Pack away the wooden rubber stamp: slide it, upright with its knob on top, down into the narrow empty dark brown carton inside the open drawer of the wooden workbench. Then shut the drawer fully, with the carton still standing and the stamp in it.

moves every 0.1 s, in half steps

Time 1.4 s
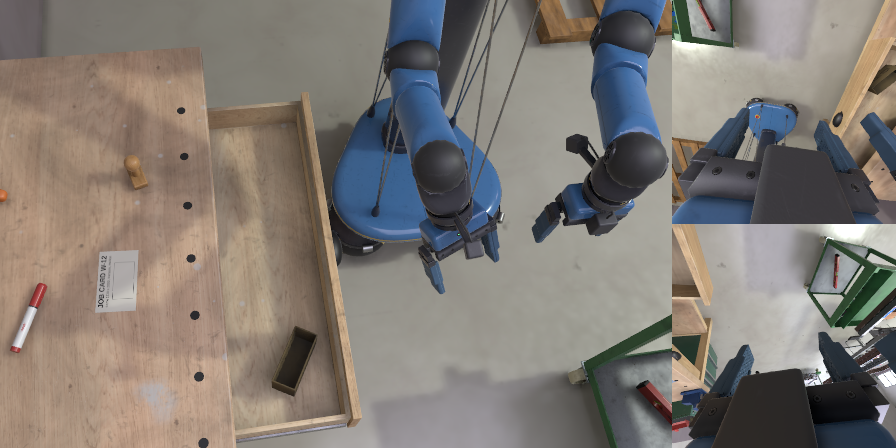C565 R576747344536587467585483550094e554729436 L618739361500600500401500484094e639705434

R500500500500500500472
R483496500498496503500
R457492499493492507500
R426490497489488512500 L499498502
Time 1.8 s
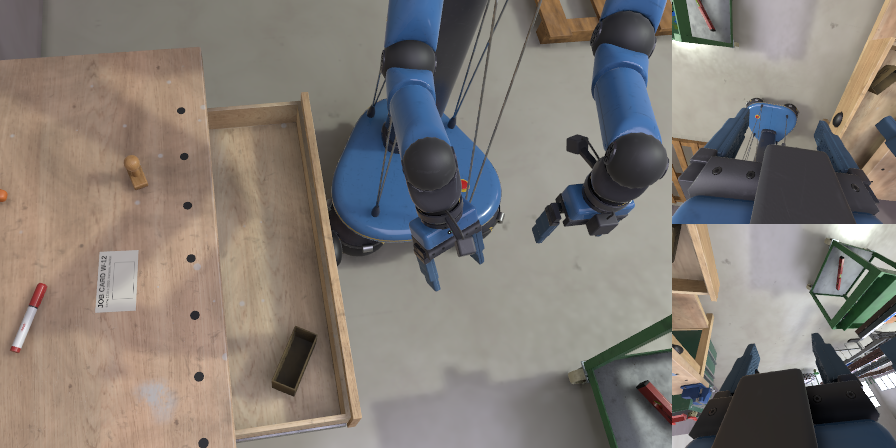C565 R570746343535587465584489554068e553729436 L618739360500600500401500484094e639705434

R402490497487482515500 L499498502
R389486497486480517500
R387486501485480518500
R389486507485480518500
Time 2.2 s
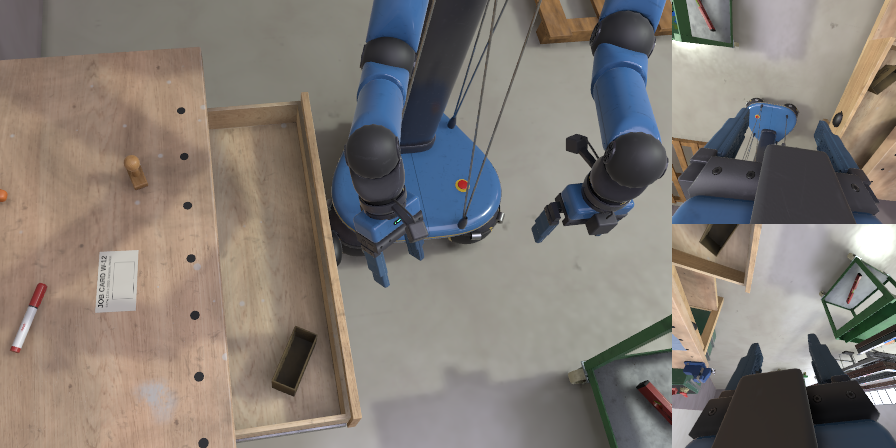C565 R545743343529587460575506566066e544729436 L618739361500600500401500484094e639705434

R391486511486480520500
R392486514487480522500
R391488519488480524500
R392488524489480522500
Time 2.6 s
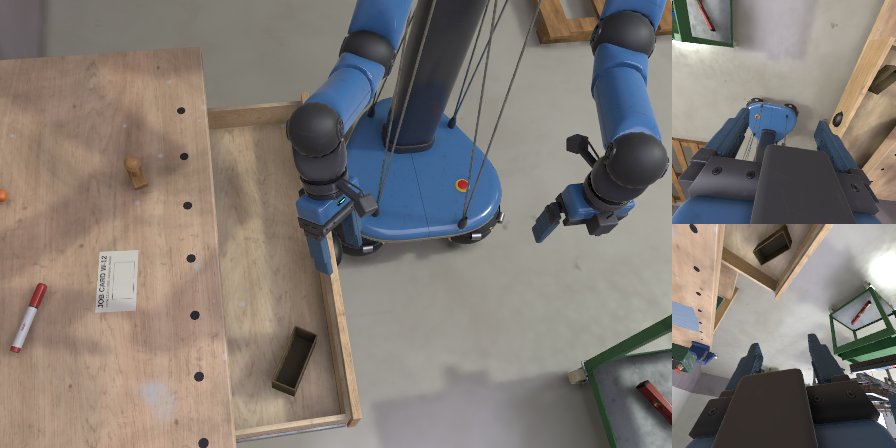C565 R521740347521587455561524576066e535728438 L618739361500600500401500484094e639705434

R393486530489480522500
R394486535491480523500
R395486538493480524500
R398486540493480524500
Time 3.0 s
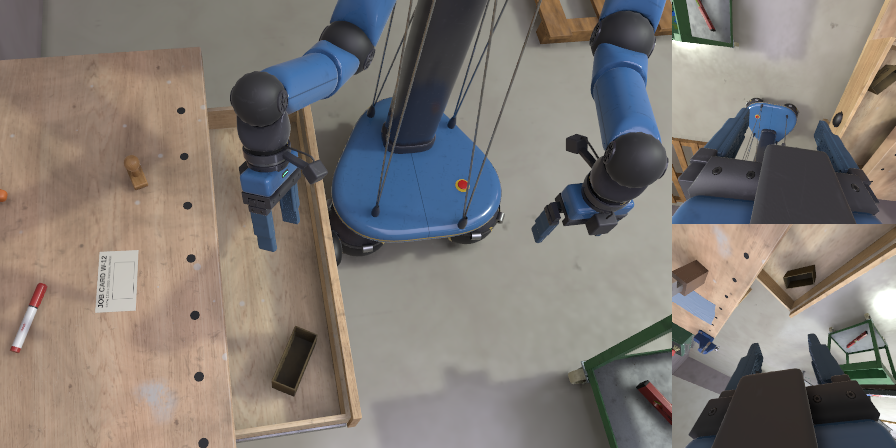C565 R497737354513587452542539582066e525727441 L618739361500600500401500484094e639705434

R400486547494480525500
R403486551495480524500
R405488555495480524500
R407488559497480525500
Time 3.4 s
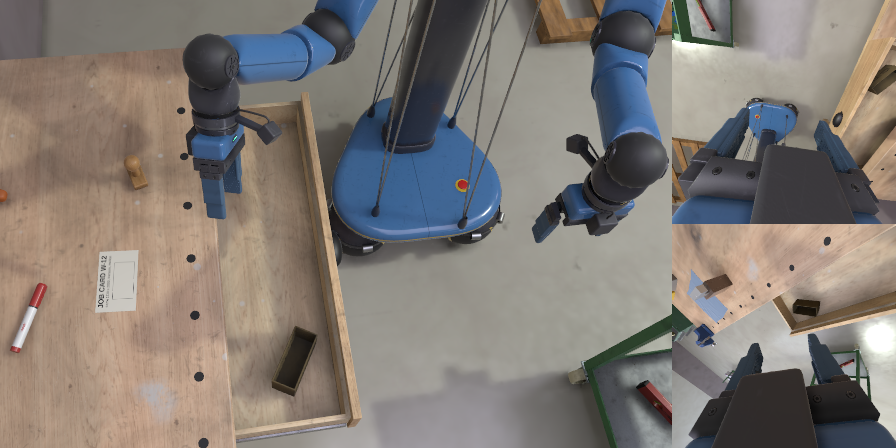C565 R475734366505586450521549585066e517727446 L618739361500600500401500484094e639705434

R409488563499480526500
R411486567500480524500
R415486572502482526500
R418486574502482526500
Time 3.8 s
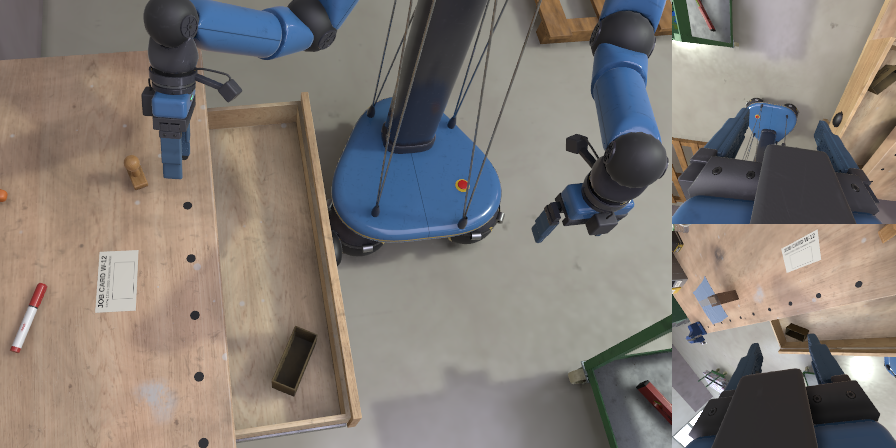C565 R455731382496586450498550586066e509726452 L618739361500600500401500484094e639705434

R421488577503480524500
R425488582504480525500
R427488586506480526500
R432486586507480525500
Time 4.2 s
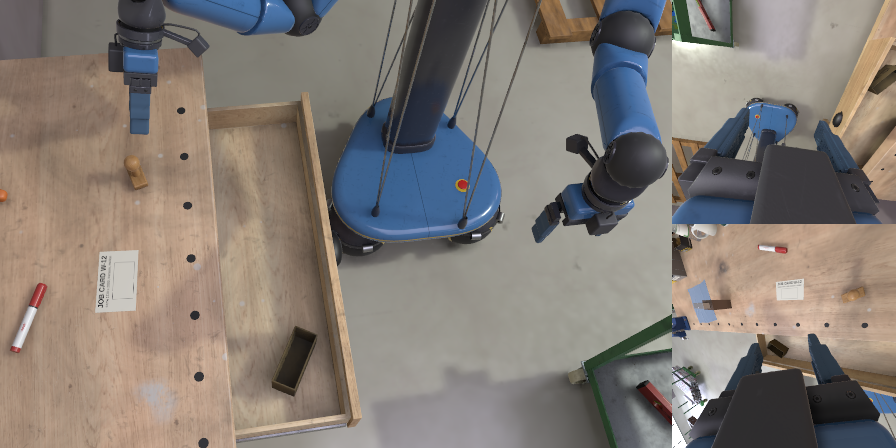C565 R438729400487586451474545586066e503725460 L618739361500600500401500484094e639705434

R436486590507480525500
R443488584507482522500
R452490574506484519500
R464492558506488516500
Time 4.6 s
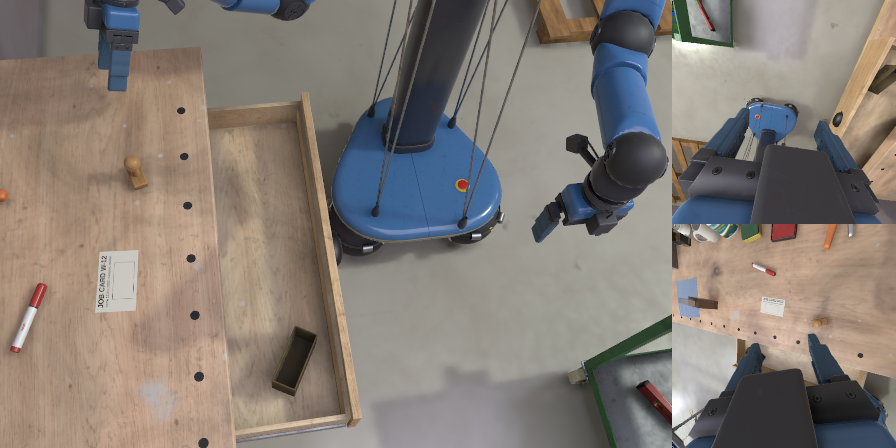C565 R426726418480586453456535583066e497724468 L618739361500600500401500484094e639705434

R476494537505494511500
R487496518501496506500
R495498507
hold
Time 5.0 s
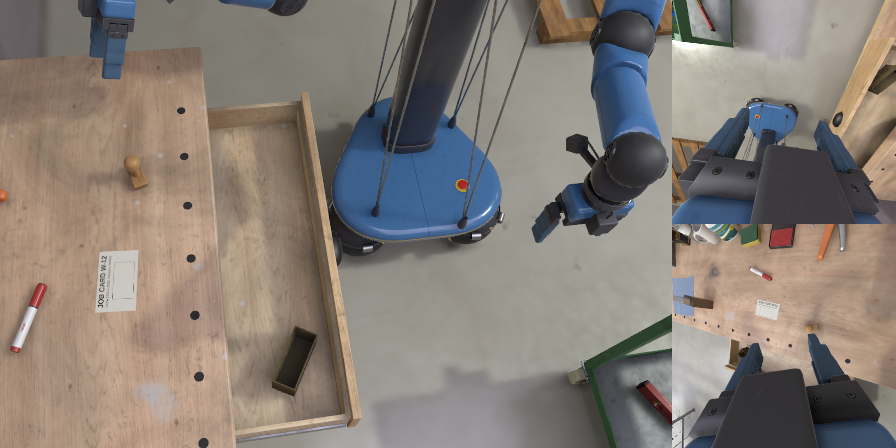C565 R424726421478585453453533582066e496724470 L618739361500600500401500484094e639705434

hold
R500500500
R500506500e501506498 L502506501e500506500
R502516501e501516498 L502514501e500516500
R503524500e500526497 L500524500e500526500
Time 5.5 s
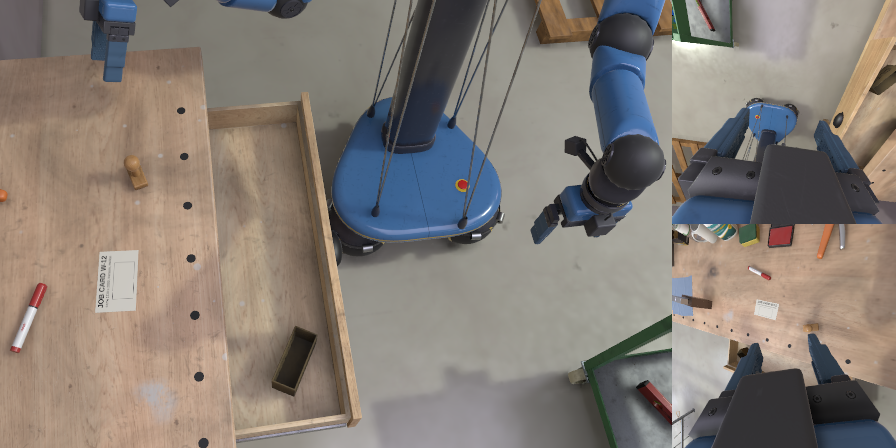C565 R424728422478585453453533582066e496726470 L618741361500600500401500484094e639706434

R501532498e498534499 L500534500e500536500
R500542500e501540498 L500542500e500542500
R500550500e504544501 L500550500e500544503
R500548500e503542500 L500548500e500542503
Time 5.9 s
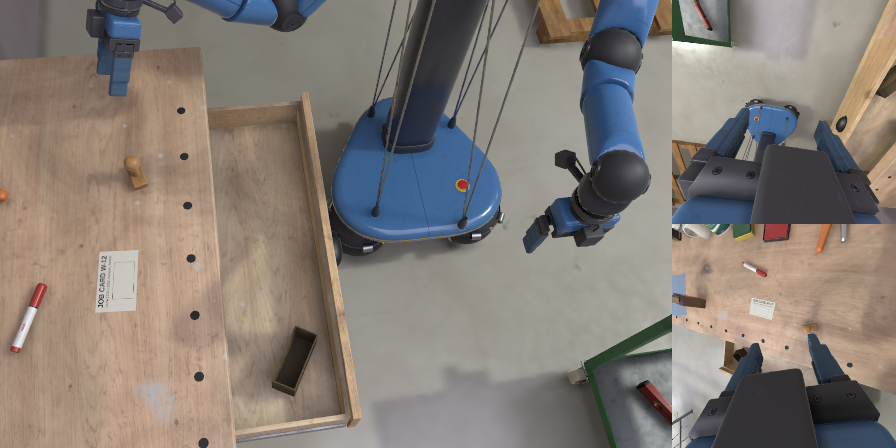C565 R424738421478585453453533582066e497735471 L618752361500600500401500484094e639715434

R500540500e501540498 L499540502e500540500
R500538503e498538499 L500538500e500540500
R500538503e500540500 L500538500e500540500
R500540500e501540498 L500540500e500540500
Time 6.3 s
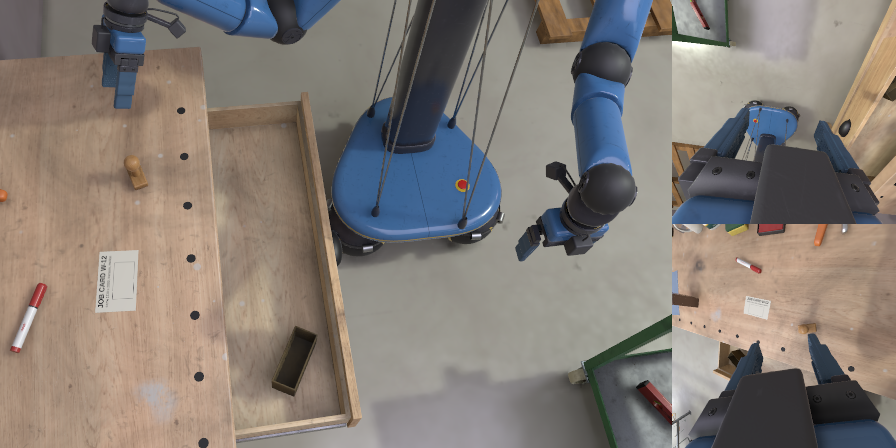C565 R424747421478585453453533582066e497744471 L618761361500600500401500484094e639724434

R500538500e500538497 L500538500e500540500
R500540500e501540498 L500538500e500540500
R500540500e501540498 L502540501e500542500
R502538501e500540497 L502538501e500540500
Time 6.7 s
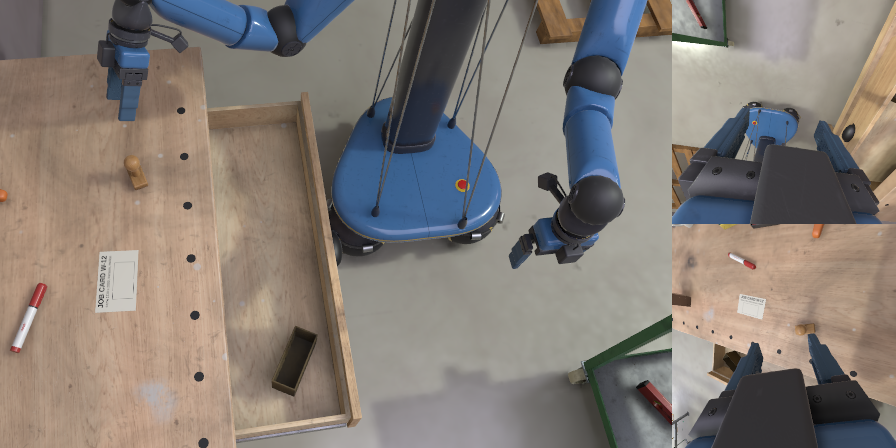C565 R424757421478585453453533582066e497753471 L618770361500600500401500484094e639733434

R502538501e498540499 L500540500e500540500
R500540500e500540500 L500540500e500540500
R500540500e501540498 L500540500e500540500
R500540500e498540499 L500538500e500540500
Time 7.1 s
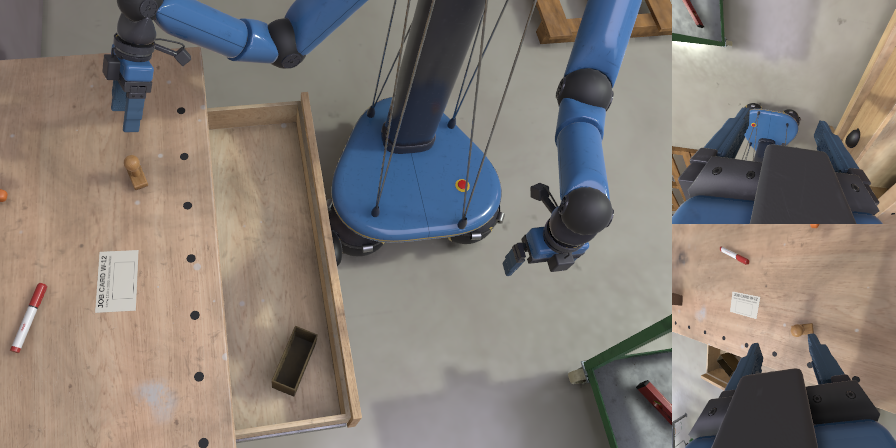C565 R424766421478585453453533582066e497762471 L618779361500600500401500484094e639742434

R500540500e498540499 L500540500e500542500
R500540500e498540499 L500540500e500542500
R502540501e500540500 L500540503e500542500
R502538501e500538500 L502538501e500540500
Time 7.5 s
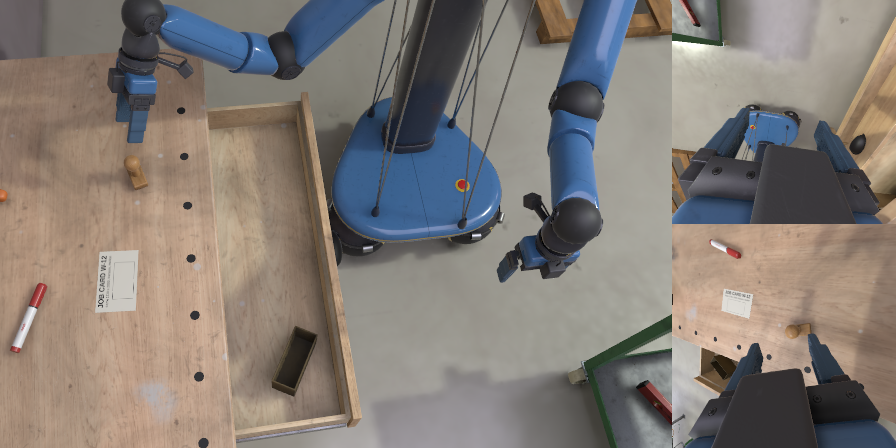C565 R424775421478585453453533582066e497771471 L618788361500600500401500484094e639752434

R499538502e498538499 L500538500e500538500
R499532502e497536498 L500534500e498538499
R500524500e495532497 L500526500e500534497
R500514500e497520498 L500514500e500522497
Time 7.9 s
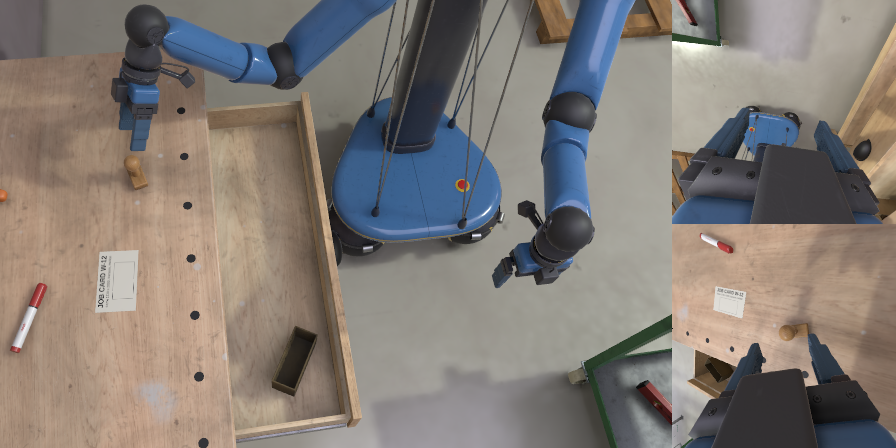C565 R424782421478585453453533582066e496779470 L618795361500600500401500484094e639760434

R502506501
R502500501
hold
hold
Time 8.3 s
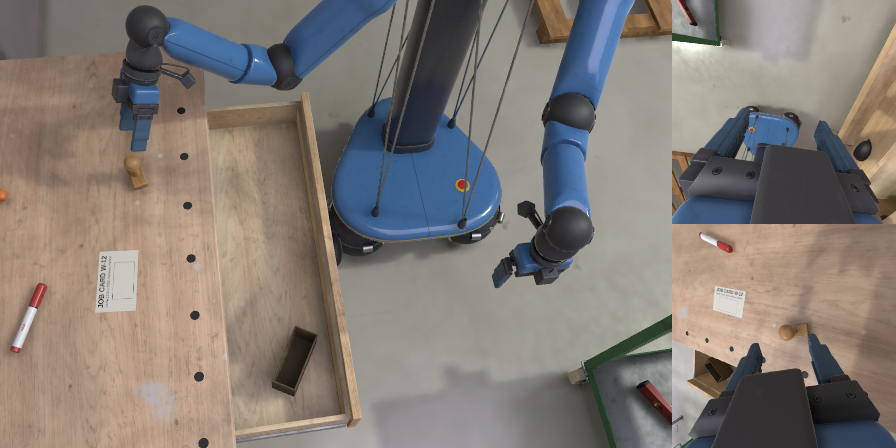C565 R424782421478585453453533582066e496780470 L618795361500600500401500484094e639761434

hold
R494524488502506501500
R487546476502512501500
R485556472500510500500
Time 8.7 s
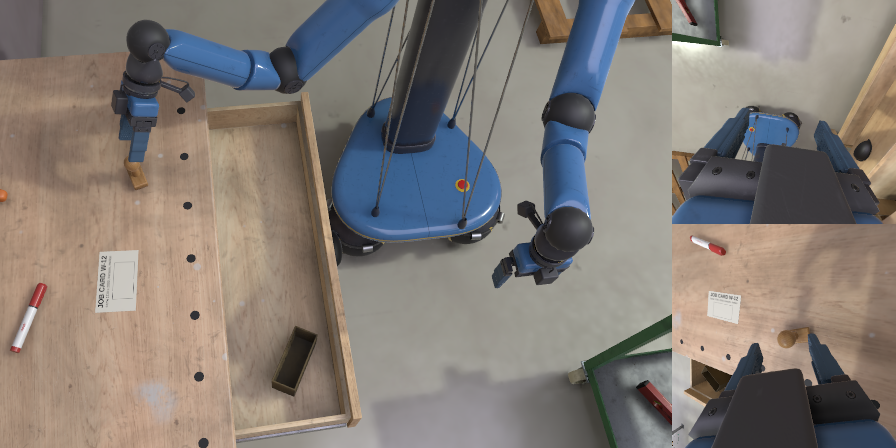C565 R422789418475586455457532584066e498781469 L618795361500600500401500484094e639761434

R487556476500506500500
R493542483
R496524492500500500460
R497512498500500500460
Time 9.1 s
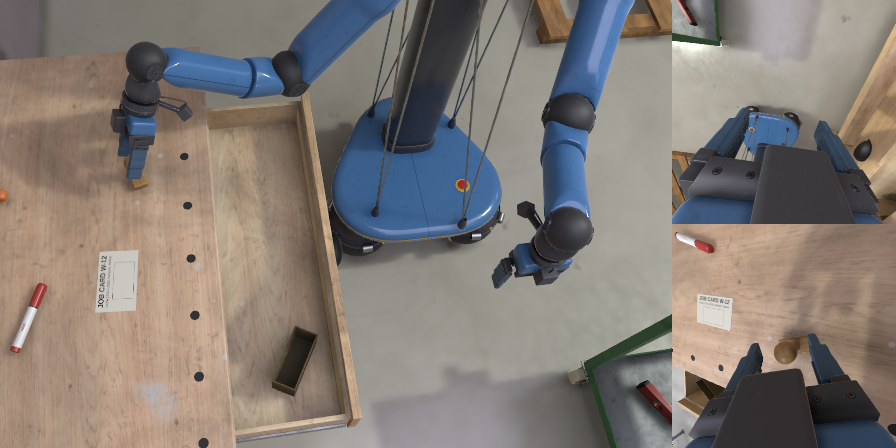C565 R420797414475586455459532585066e500783468 L618795361500600500401500484094e639761434

R498504499500500500460
R500502500
R500502500
R500502500500500500460
